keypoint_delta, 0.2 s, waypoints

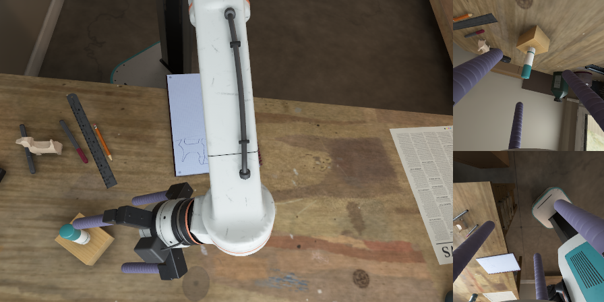R -440 413 660, 0 100 0, -69 0 72, 116. L -120 528 79, -75 67 2, 31 37 -87, 116. Camera 1591, 11 91 40, 99 -13 0

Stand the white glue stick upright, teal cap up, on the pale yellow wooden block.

done
